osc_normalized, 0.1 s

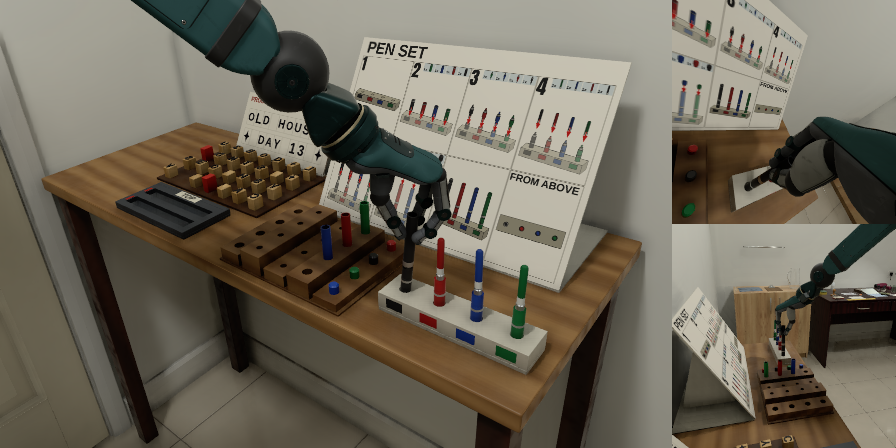R 657 -210 920, 6 7 -100, 89 -46 2, 1, tips 16 38 123, 25 52 126, 5 56 125. Camera 323 -692 1257, 39 78 -48, 88 -48 -7

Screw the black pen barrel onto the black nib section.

[0.005, 0.025, 0.000, -0.066, 0.012, 0.094, 1.00, -0.004, -0.014, 0.007, 0.000, 0.000, 0.000, 0.000, 0.000, 0.000]
